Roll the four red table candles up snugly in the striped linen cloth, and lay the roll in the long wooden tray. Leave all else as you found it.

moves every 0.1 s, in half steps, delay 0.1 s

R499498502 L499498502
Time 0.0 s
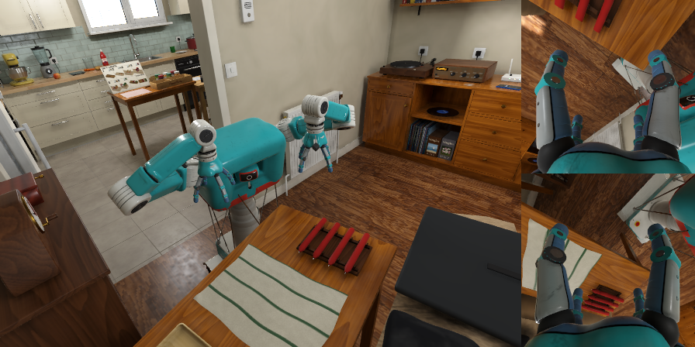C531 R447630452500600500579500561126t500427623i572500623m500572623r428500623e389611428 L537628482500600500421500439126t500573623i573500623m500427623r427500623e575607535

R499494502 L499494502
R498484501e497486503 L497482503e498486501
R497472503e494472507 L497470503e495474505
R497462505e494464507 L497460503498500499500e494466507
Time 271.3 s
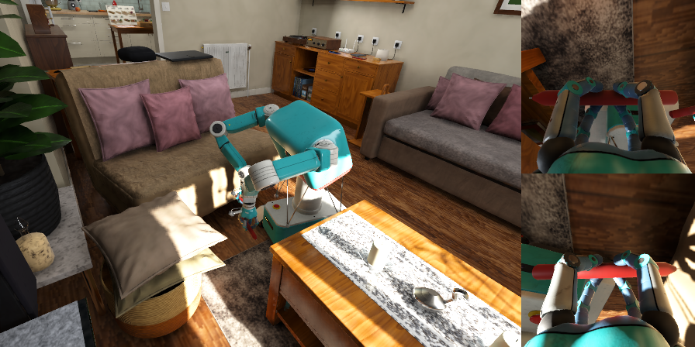C532 R496757583500600500506500600026t500480622i519500622m500520622r480500622e455660621 L503737511500600500405500533025t500519622i519500622m500480622r480500622e518634460

Ri484498492m503484492r515498493 Li486502493r515502493
Ri483498492m503484492r515498493 Li485502493r515502493
Ri483498492m503484492r515498493 L502502500i485502493r515502493
Ri483498492m503484492r515498493 L504502500i486503493r515503493
Ri484498492m503484492r515498493 Li486503493r515503493
Ri484498492m503484492r515498493 Li486503493r515503493
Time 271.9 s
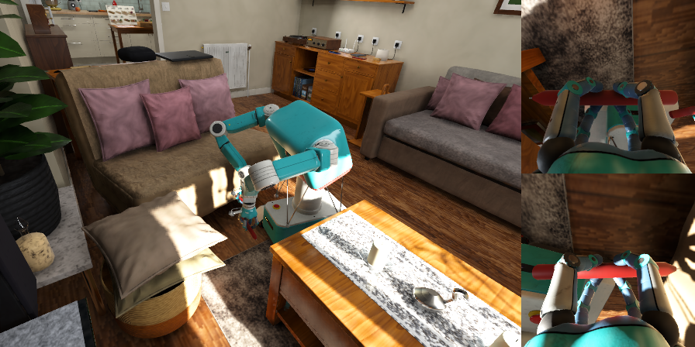C532 R496757583500600500506500600026t500480622i519500622m500520622r480500622e455660621 L503737511500600500405500532025t500519622i519500622m500480622r480500622e518634460

Ri483498492m503484492r515498493 Li486503493r515503493
R500500498i483498492m503484492r515498493 Li486503493r515503493
R500496498i483498492m503484492r515498493 L500496498i486503493r515503493
R498488498i483498492m503484492r515498493e503500532 L498488494i486503493r515503493e502492504
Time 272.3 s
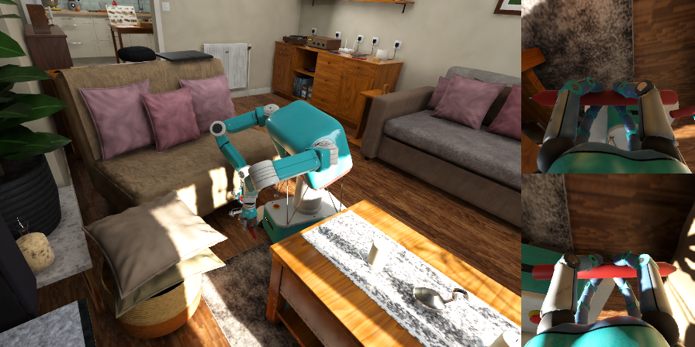C532 R496757583500600500506500600026t500480622i519500622m500520622r480500622e455660621 L504737511500600500405500532025t500519622i519500622m500480622r480500622e518634460

R498480500i483498492m503484492r515498493e509498542 L498480494i486503493m500514494r515503493e510492500
R500476500500500502500i483498492m503484492r515498493e511488540 L500476498i486503493r515503493e510488502
R500472498i483498492m503484492r515498493e513480534 L502472500i486503493r515503493e510482506
R500464498i483498492m503484492r515498493e513472534 L502464498i486503493r515503493e510472508
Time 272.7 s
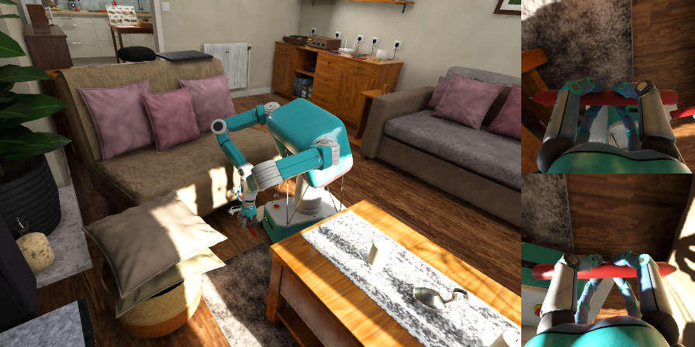C532 R495753583500600500506500600026t500480622i519500622m500520622r480500622e456658626 L503734511500600500405500532025t500519622i519500622m500480622r480500622e521632458

R500458498i483498492m503484492r515498493e513466536 L500458498500500502500i486503493r515503493e510468508
R500454498i483498492m503484492r515498493e513462536 L500454500i486503493r515503493e510466508
R500450500i483498492m503484492r515498493e513458534 L502450498i486503493r515503493e510462510
R502454500i483498492m503484492r515498493e513458530 L502454498i486503493r515503493e508460512
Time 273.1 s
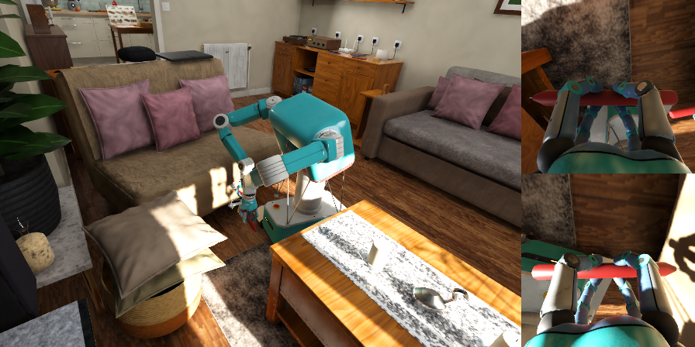C532 R495743583499600500506500600026t500480622i519500622m500520622r480500622e459651630 L503723511499600500405499532025t500519622i519500622m500480622r480500622e525625456

R502460498i483498492m503484492r515498493e513460526 L502460500i486503493r515503493e505464516
R502462498i483498492m503484492r515498493e513460524 L502464500i486503493r515503493e503466518
R500458498498500502500i483498492m503484492r515498493e513458526 L500460500i486503493r515503493e503462518
R500458500i483498492m503484492r515498493e513458528 L500458500i486503493r516503493e503460518
